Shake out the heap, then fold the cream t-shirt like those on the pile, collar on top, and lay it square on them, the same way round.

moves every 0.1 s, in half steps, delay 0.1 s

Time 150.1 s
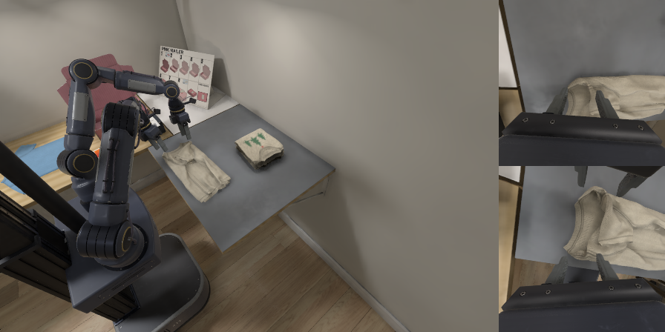C547 R379680452524597495582477448054e394594388 L404680472506598480563481425053e331592466

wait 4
L500498497
R500498497 L502498496
hold
hold
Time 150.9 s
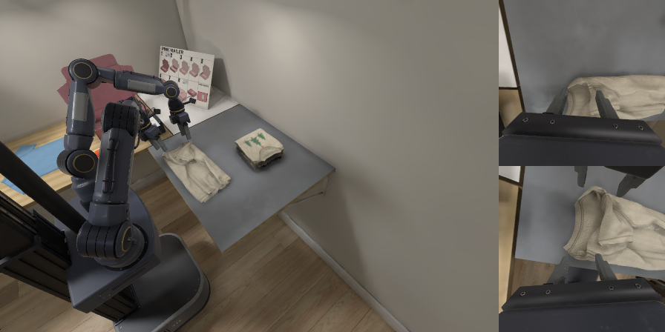C547 R379680452524597495582477448050e394594388 L404680472506598480563481425053e331591466

R500498497
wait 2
R500504497 L500502497
R499510499 L499510496
R499518499 L499518496
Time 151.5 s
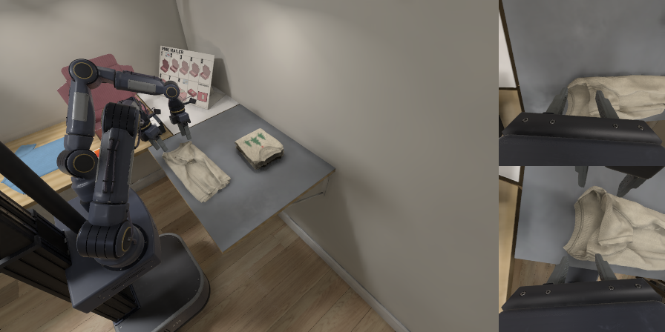C547 R379681452524597495582477448050e394594388 L404680472506598480563481425053e331592466

R499522499500500500503 L500524497500500500503
R500526497e507514510 L501526499
R502528496 L500528497
R500526494 L500526497
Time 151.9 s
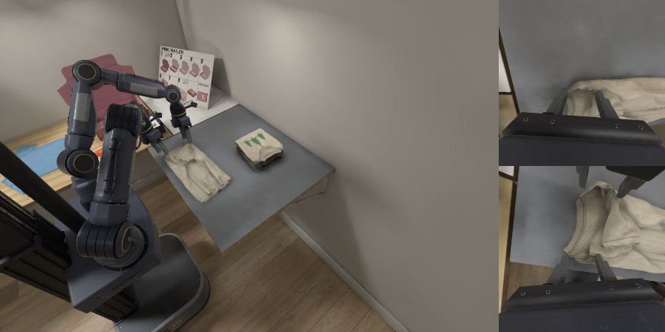C547 R379686452524597495582477448053e394596390 L404686472506598480563481425053e332593467

R499522496500500500496 L499524496500500500496
R499518496 L499516496
R500512497 L500510497
R500506497501500499506 L500504497500500500505
